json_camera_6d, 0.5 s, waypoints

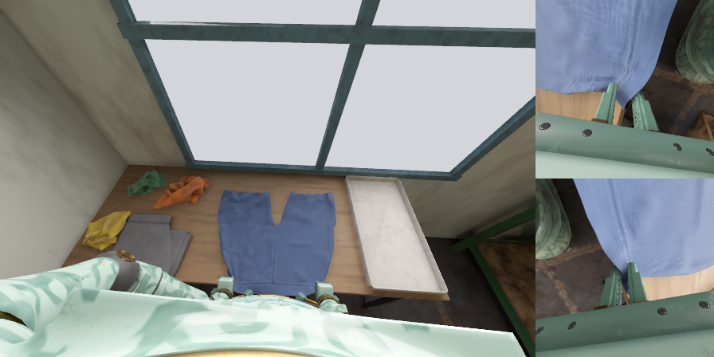R 186 421 741, 3 19 98, 5 -98 19, 10. L -139 407 751, 2 19 98, -5 98 -19, 23. Base. Head 5 52. Camera 1651, 0 -62 -79
{"right": {"position": [0.186, 0.421, 0.741], "rotation": [-0.998, -0.043, 0.034, 0.049, -0.980, 0.193], "gripper": 0.010}, "left": {"position": [-0.139, 0.407, 0.751], "rotation": [0.998, 0.046, -0.031, -0.051, 0.980, -0.192], "gripper": 0.023}, "base": [0.000, 0.000, 0.000], "head": [0.088, 0.906]}

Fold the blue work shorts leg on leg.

{"right": {"position": [0.188, 0.416, 0.724], "rotation": [-0.998, -0.042, 0.036, 0.049, -0.974, 0.219], "gripper": 0.044}, "left": {"position": [-0.141, 0.403, 0.736], "rotation": [0.998, 0.044, -0.033, -0.050, 0.975, -0.215], "gripper": 0.045}, "base": [0.000, 0.000, 0.000], "head": [0.088, 0.906]}
